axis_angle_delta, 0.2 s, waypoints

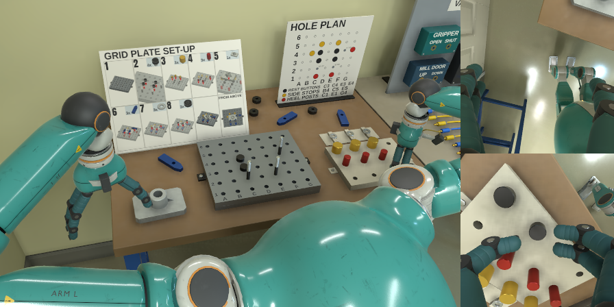R 277 -482 45, -1 0 -100, -61 79 0, 35, tips 0 -27 130, 12 26 131, -12 25 131. L 339 298 189, 0 1 -100, 0 -100 -1, 126, tips 0 75 145, 12 -74 147, -12 -74 147. Base. Camera -208 360 787, 65 -39 -65, -49 -87 3

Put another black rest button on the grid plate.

right position: 0.1 0.0 -0.6; gripper: 3.5; thumb: 0.0 -0.1 0.0; index: 0.0 -0.1 0.0; middle: 0.0 0.0 0.0
left position: 0.0 0.0 0.0
base: 0.0 0.0 0.0
